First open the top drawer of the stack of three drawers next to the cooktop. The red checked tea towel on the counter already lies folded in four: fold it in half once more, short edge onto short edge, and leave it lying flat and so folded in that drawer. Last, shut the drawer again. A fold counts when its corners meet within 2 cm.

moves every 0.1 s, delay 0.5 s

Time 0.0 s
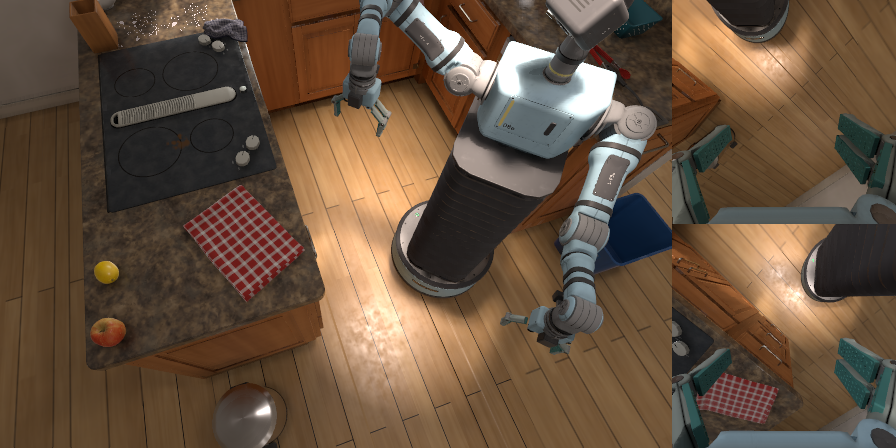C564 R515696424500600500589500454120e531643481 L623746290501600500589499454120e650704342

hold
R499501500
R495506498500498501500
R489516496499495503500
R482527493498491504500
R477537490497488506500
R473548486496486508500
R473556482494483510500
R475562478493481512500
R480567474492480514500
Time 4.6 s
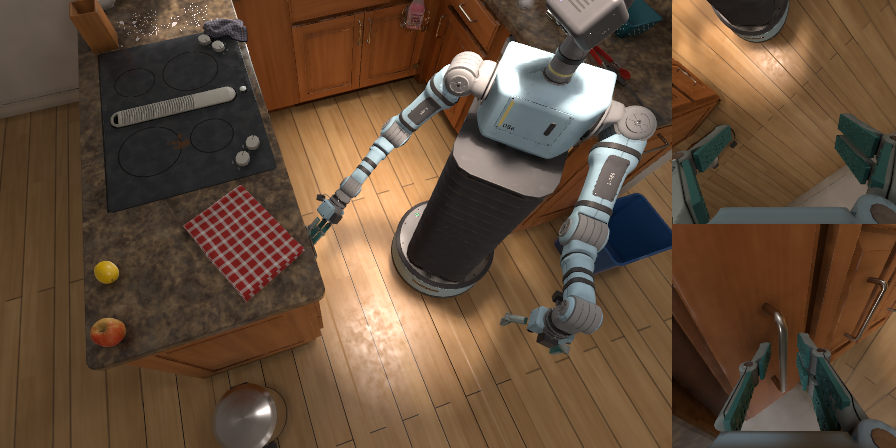C564 R475802386437554444555582517033e550744456 L623747290501600500589499454120e650704342

hold
hold
hold
hold
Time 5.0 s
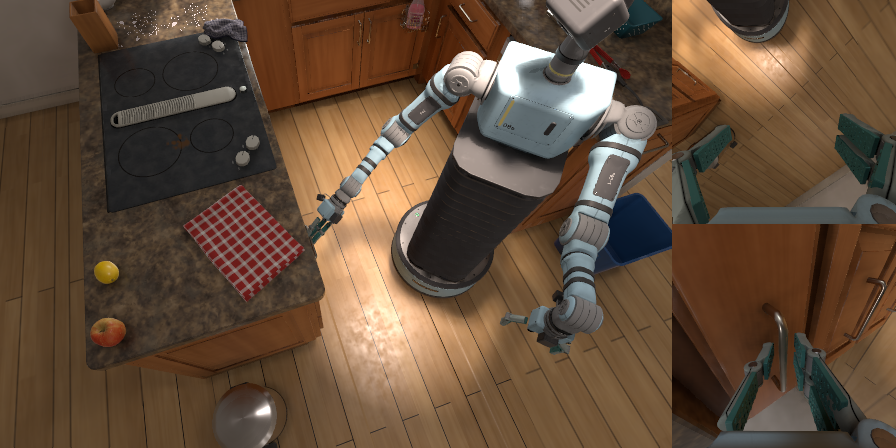C564 R475802386437554444555582517018e550744456 L623746290501600500589499454120e650704342

R515501505501500497500
R530501509502500494500
R541501513502500492500
R544502512501499491500
R545502513501499490500
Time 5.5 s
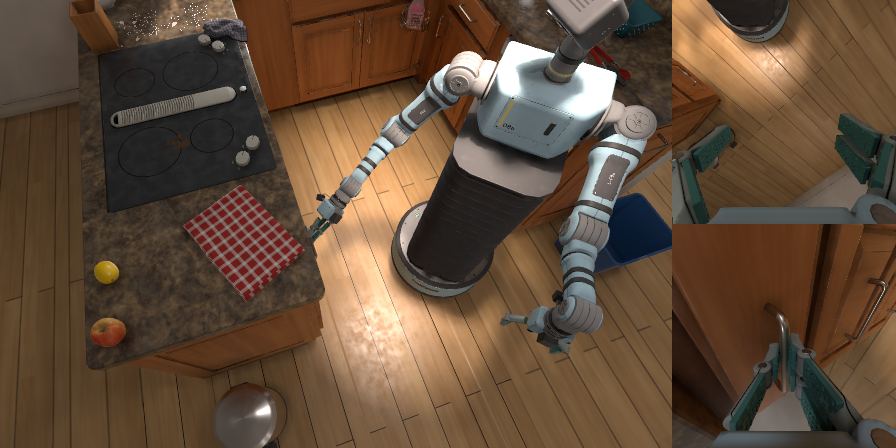C564 R475801386437554444555582518009e550744456 L623746290501600500589499454120e650704342

R546502513502500490500
R544502513502500490500
R545503513502500490500
R546502513502500490500
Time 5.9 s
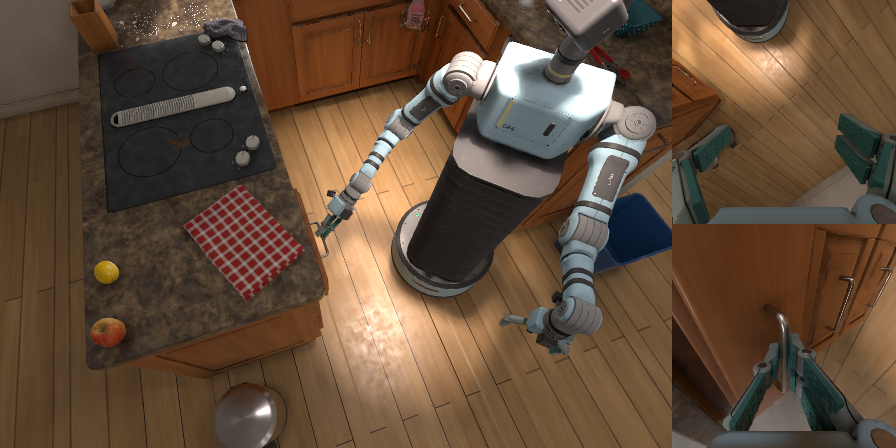C564 R487801390441561447561577521010e554746465 L623747290501600500589499454120e650704342

R546502514502500490500
R545502513502500490500
R546503513502501490500
R547503514502501490500
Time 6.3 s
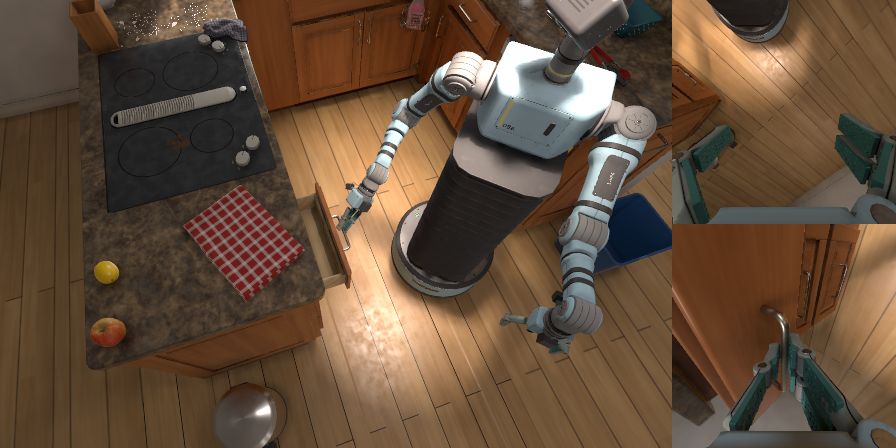C564 R506801396450570449570567524010e561745476 L623747290501600500589499454120e650704342

R547504514502500490500
R547505513502500489500
R545505513502501489500
R539505510503501491500
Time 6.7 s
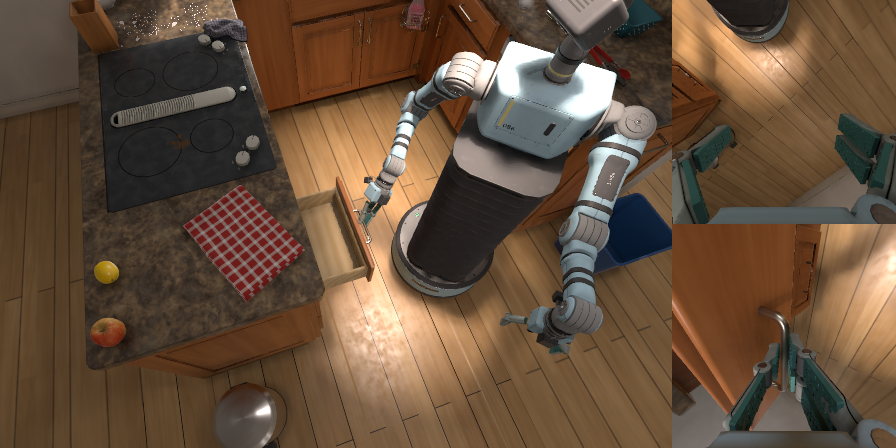C564 R526801403459578452578557526010e569745484 L623747290501600500589499454120e650704342

R531505508502501492500
R518505504
hold
hold
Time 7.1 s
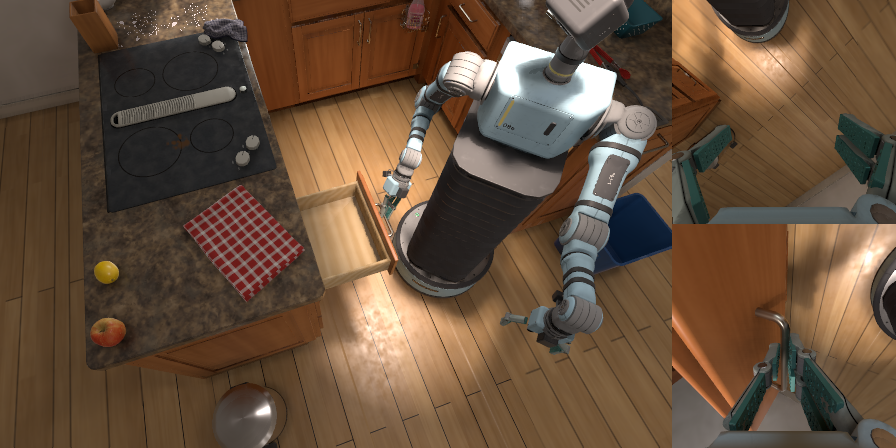C564 R545801409470584455585545528010e582744490 L623746290501600500589499454120e650704342

R501505498
hold
R501505498501501499520
hold
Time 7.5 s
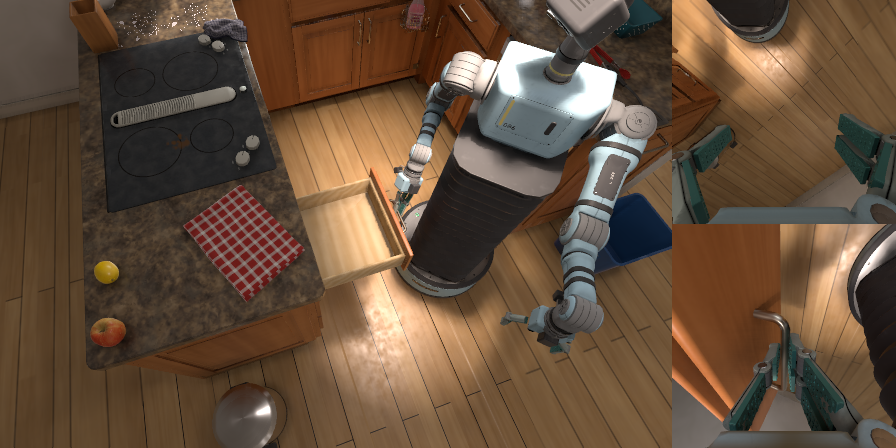C564 R555801412476587457588539529010e591742492 L623746291501600500589499454120e650704342

hold
hold
hold
L500499501
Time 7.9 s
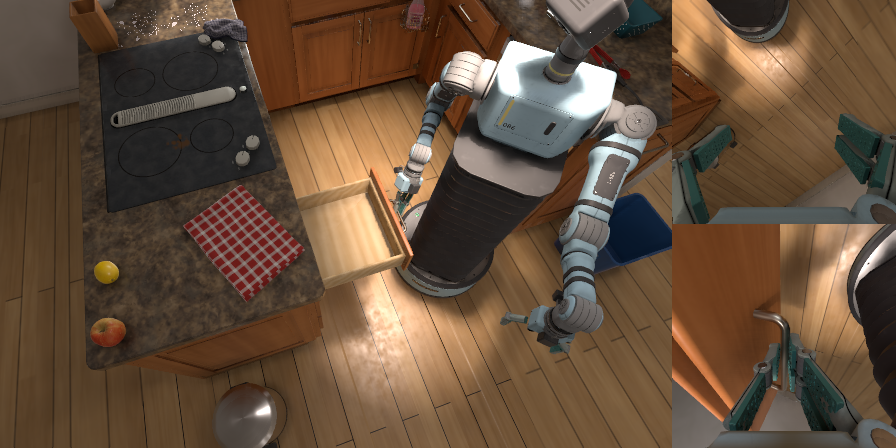C564 R556801412476587457588538529010e591742492 L623746291501600499589499454120e650704342

hold
hold
hold
R500498500 L500498500
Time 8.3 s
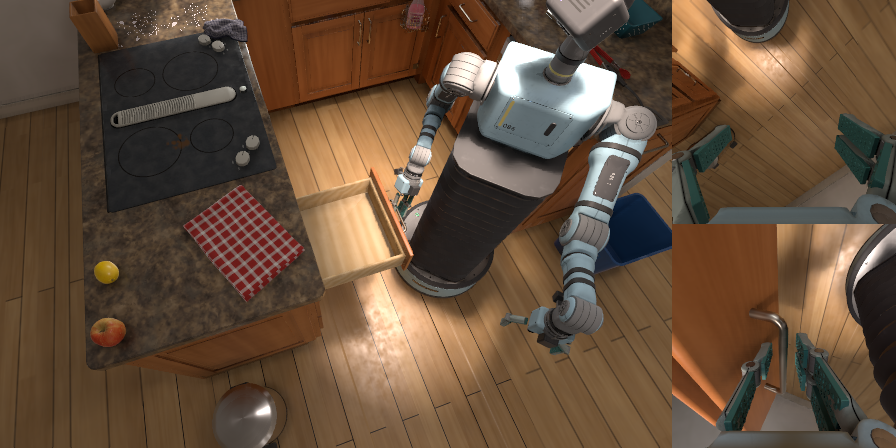C564 R556802412477588458588537529030e592743491 L623746290501600500589499454120e650704342

R500492500e499492501 L500492500e500493500
R500484500e499483501 L500484500e500484500
R500477500e499477501 L500477500e500477500
R500473500e498476501 L501473501e500476499
R500474500e499477501 L501474501e500477500
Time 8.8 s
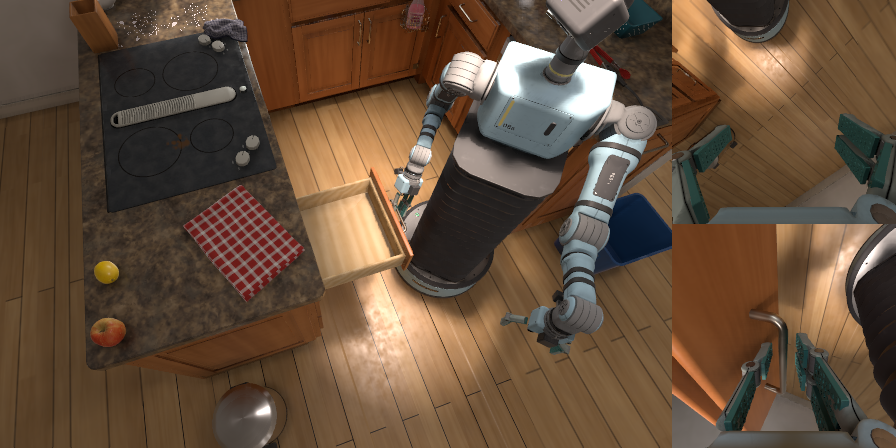C564 R556802412477588458588537528030e592743491 L623746290501600500589499454120e650704342

R500478500e500478500 L500478500e500478500
R500481500e500479500 L500481500e500479500
R500480500e500479500 L500480500e500479500
R500480500e500479500 L500480500e500479500
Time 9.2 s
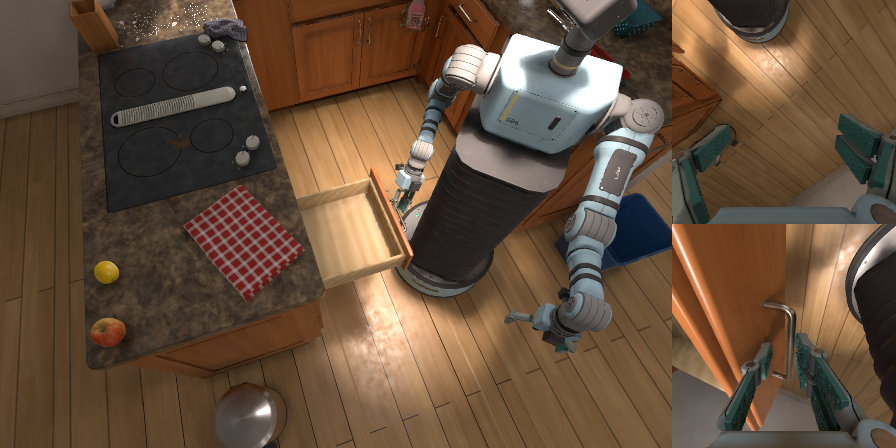C564 R556794412477587457588537528030e591737492 L623739290501600500589499454120e650698342

R500482500e500478500 L500482500e500480501
R500489500e501482499 L500489500e501485501
hold
L500500500
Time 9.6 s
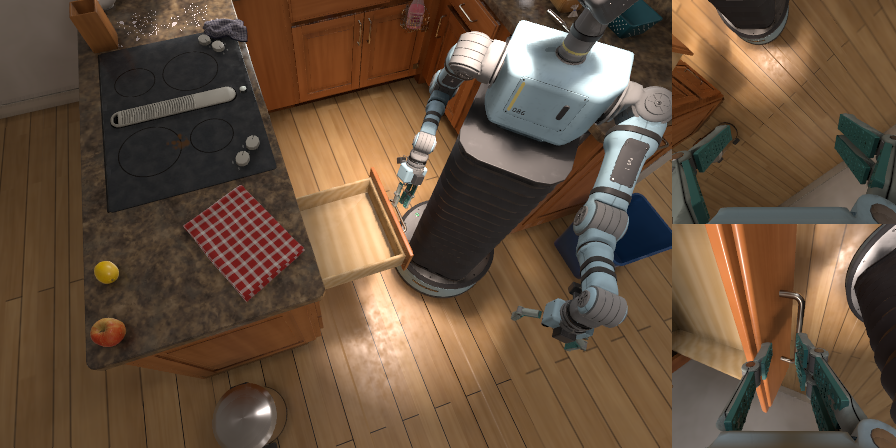C564 R556784412477587457588537528030e591728492 L623729290501600500589499454120e650689341

hold
hold
hold
R488491495499503499500
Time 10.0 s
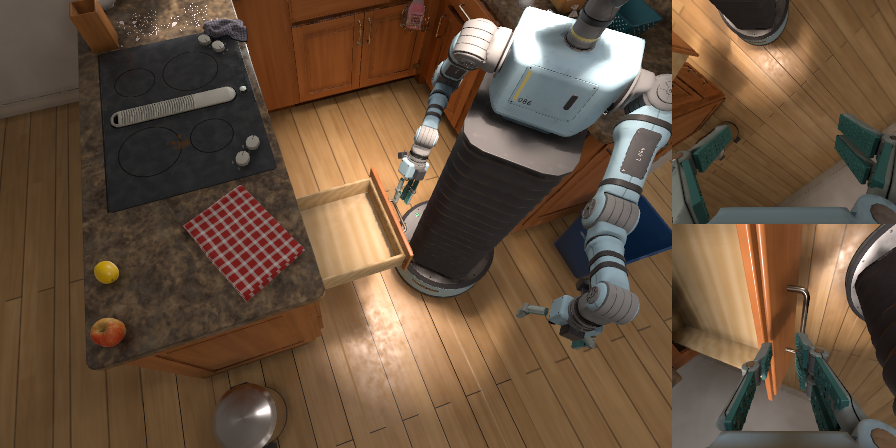C564 R556778412477587457588537529030e591719492 L623722290501600500589499454120e650680342

R476482489498507498500
R466477483497510497500
R461476480497512497500
R457476478497512497500
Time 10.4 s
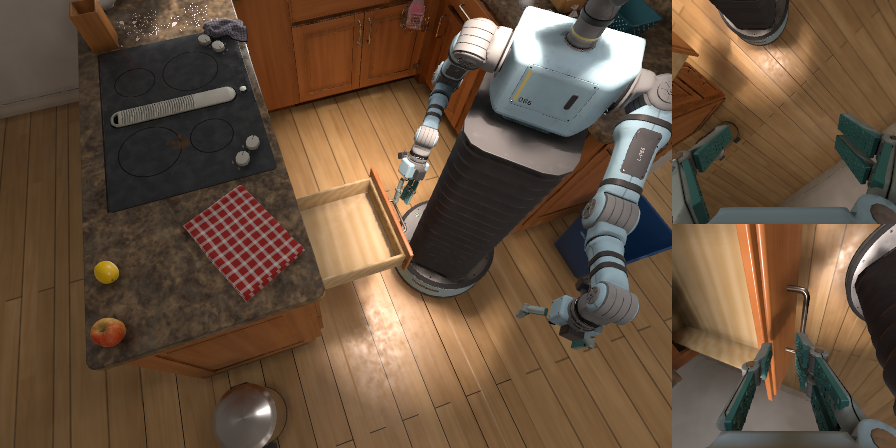C564 R556778412477588458588537528030e592719491 L623723290501600500589499454120e650680342

R455478478498512498500
R454480479498512498500
R453481481498512498500
R453482483497512499500
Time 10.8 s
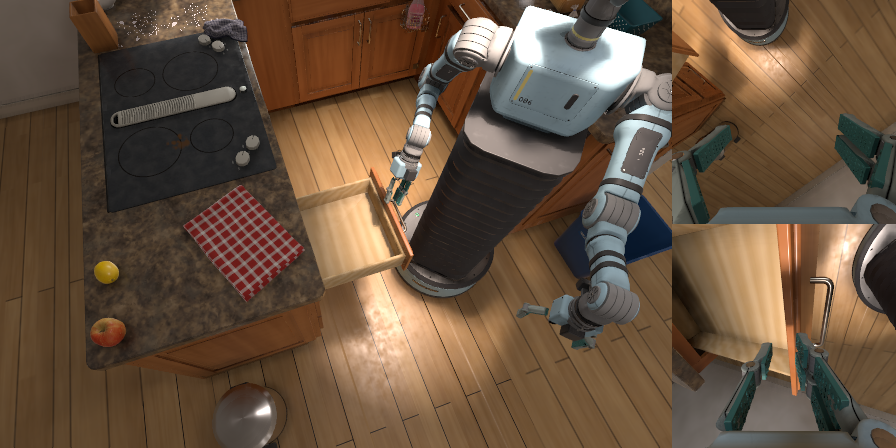C564 R545771407475587457592535517030e580720489 L623722290501600500589499454120e650680342

R453481484497512499500
R454479485497512499500
R454477486497513498500
R454476487496513498500
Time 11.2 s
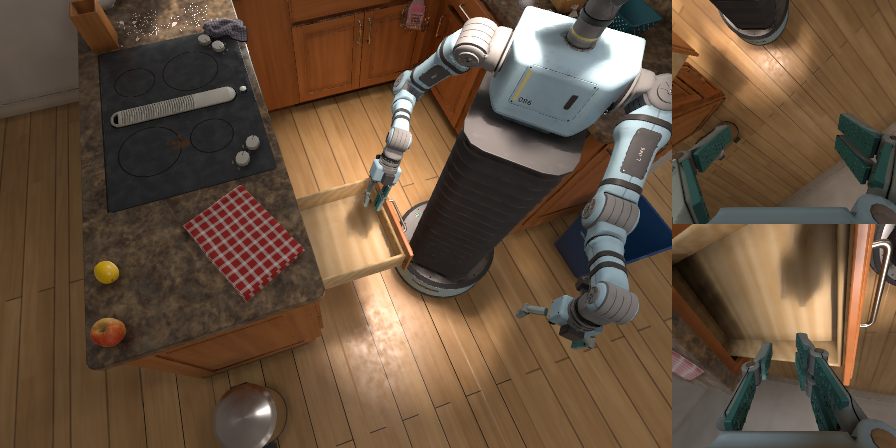C564 R526762397472587459595531500030e559719480 L623723290501600499589499454120e650680342

R454475489496513498500
R454473490495513498500
R455471491495514497500
R455470492494513497500
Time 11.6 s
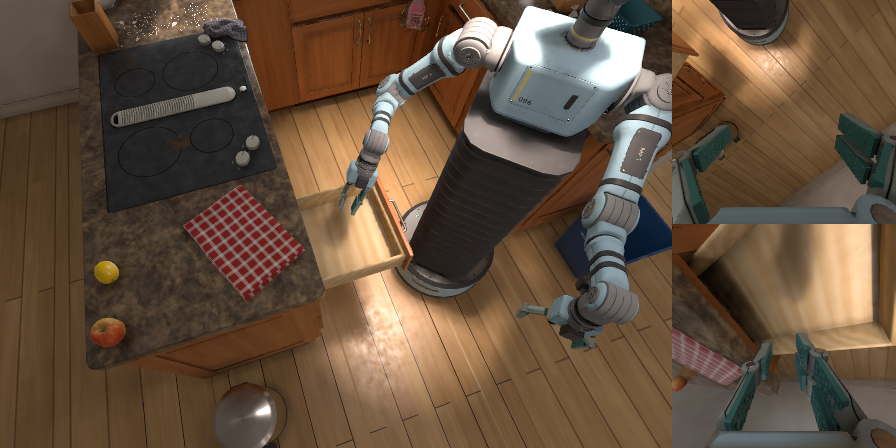C564 R506754391468587462594527482030e544714470 L623722290501600499589499454120e650680342

R455469493494513497500
R457470494494513498500
R457470494493513498500
R456469494492513498500
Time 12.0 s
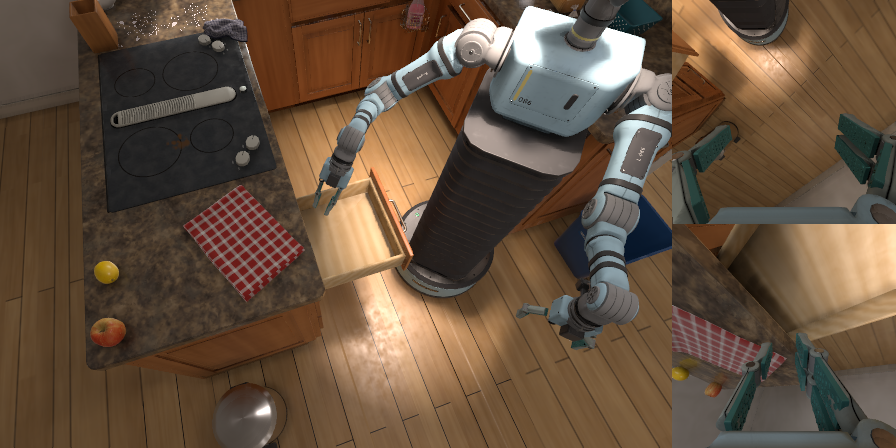C564 R486743386465586463590520462030e534708461 L623723290501600499589499454120e650680342

R456468495492514498500
R457465496492515498500
R459465497492515498500
R465470499493513499500
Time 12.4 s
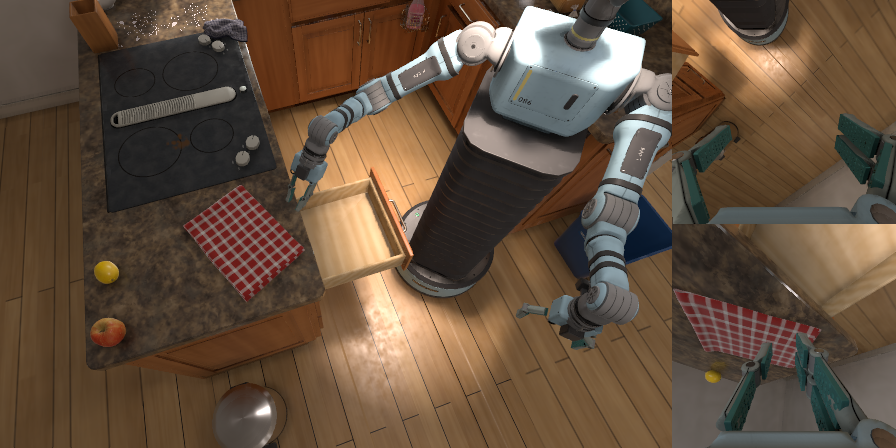C564 R467730383464585462582511444030e527699450 L623722290501600499589499454120e650680342

R475478501495510500500
R486487501497506501500
R495495500
hold
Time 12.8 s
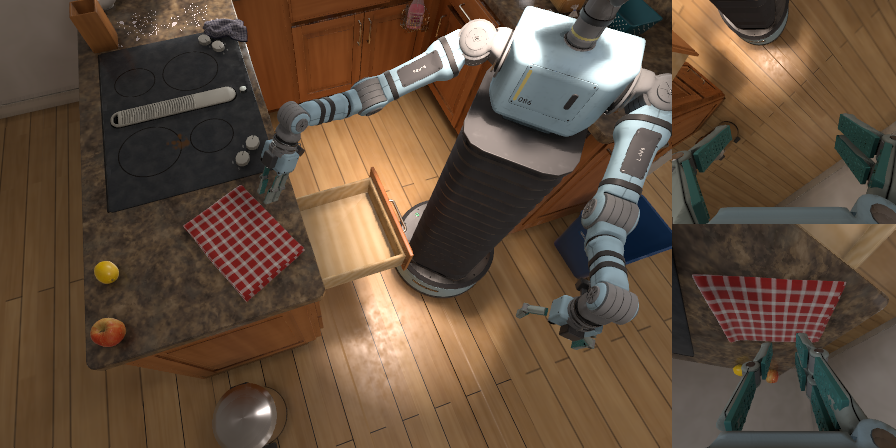C564 R449716381461583460570498428030e521686437 L623722290501600499589499454120e650680342

hold
hold
hold
R500501500 L501501500
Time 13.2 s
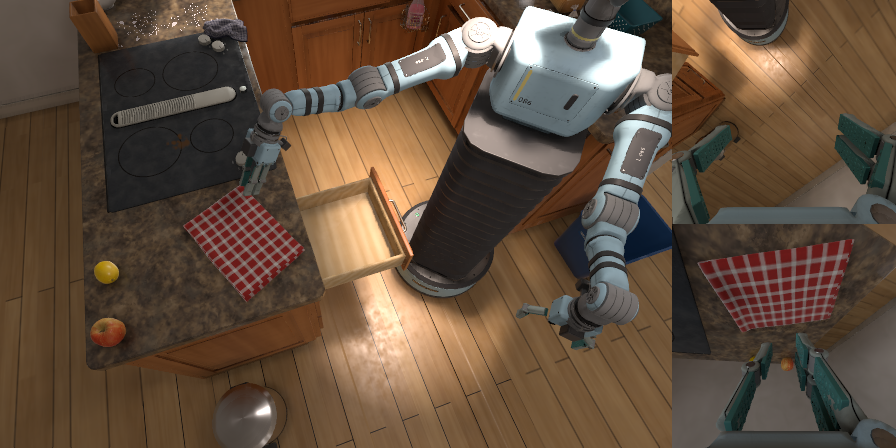C564 R440708382459581458561490421030e518671430 L623723290501600500589499454120e650680342

R500505500e500505499 L501505501e500506500
R500511500e500512499 L500512501e500513500
R500519500e500520500 L500519500e500520500
R500523500e500524500 L500523499e500523500
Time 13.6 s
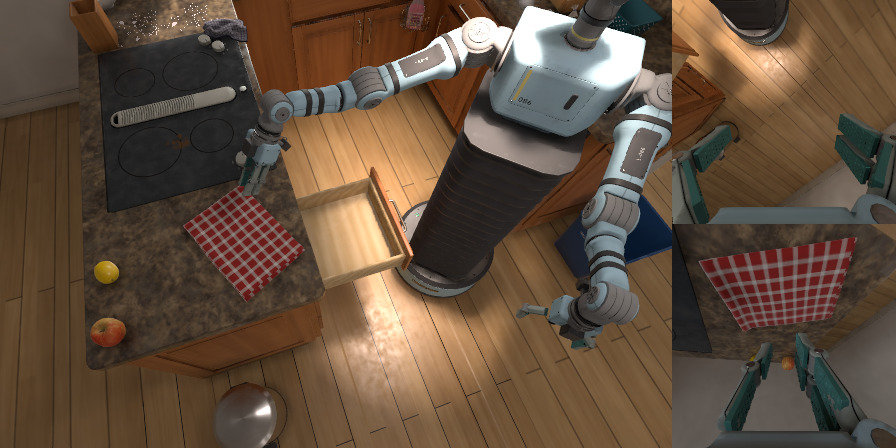C564 R440709382458581459561492421030e518672429 L623722290501600500589499454120e650680342

R500528500e500526500 L500527500e500525500
R500526500e500524500 L500526500e500524501
R500522500e500522500 L500522500e500522500
R501522500e500523500 L500523501e500523500
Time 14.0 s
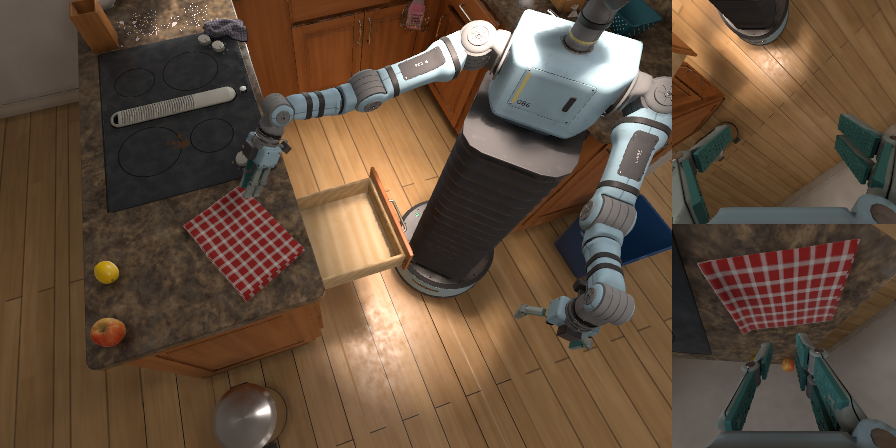C564 R440712382458581459561492421030e519674429 L623726291501600500589499454120e650683342

R501520500e500522500 L500521501e500522500
R500519500e500520500 L500519500e500520500
R500521500e500521500 L501520500e500521500
R500521500e500521500 L501521500e500521500
